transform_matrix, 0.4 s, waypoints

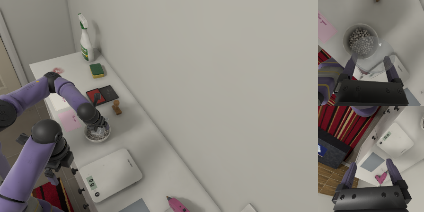R 324 51 307, 0 0 -100, 0 100 0, 68. L 311 350 131, 6 38 -92, 100 -2 5, 60. Camera 595 -231 971, -6 67 -74, 97 20 11
right matrix: -1.000 0.000 -0.003 0.324 0.000 1.000 -0.002 0.051 0.003 -0.002 -1.000 0.307; gripper: 0.068
left matrix: -0.005 0.998 0.056 0.311 0.924 -0.017 0.382 0.350 0.382 0.053 -0.923 0.131; gripper: 0.060

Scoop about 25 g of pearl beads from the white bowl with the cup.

right matrix: -1.000 0.000 -0.001 0.324 0.000 1.000 -0.001 0.051 0.001 -0.001 -1.000 0.308
left matrix: -0.076 0.997 -0.020 0.286 0.957 0.079 0.278 0.331 0.279 0.002 -0.960 0.125; gripper: 0.050
